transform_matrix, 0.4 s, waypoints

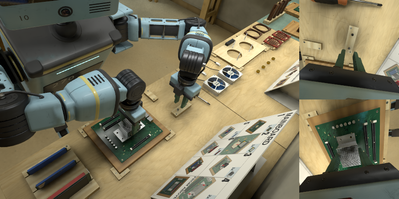R 430 32 67, 0 -1 -100, -100 -1 0, 54. L 475 260 72, 0 0 -100, 100 1 0, 24. Base. Camera 779 -249 721, -45 49 -75, 66 74 8
right matrix: 0.007 -1.000 -0.005 0.430 -1.000 -0.007 -0.010 0.032 0.010 0.005 -1.000 0.067; gripper: 0.054
left matrix: -0.014 1.000 0.003 0.475 1.000 0.014 0.001 0.260 0.001 0.003 -1.000 0.072; gripper: 0.024
base: 0.000 0.000 0.000

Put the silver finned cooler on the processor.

right matrix: 0.007 -1.000 -0.007 0.430 -1.000 -0.007 -0.001 0.033 0.001 0.007 -1.000 0.066; gripper: 0.067
left gripper: 0.034
